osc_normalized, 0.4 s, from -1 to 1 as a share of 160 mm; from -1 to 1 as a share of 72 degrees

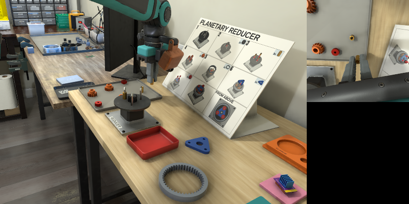R 617 404 70, 0 0 -100, 93 37 0, 11. Camera 255 -378 394, 39 81 -43, 91 -41 5

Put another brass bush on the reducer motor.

[-0.153, -0.184, 0.325, -0.002, 0.002, -0.173, 1.00]
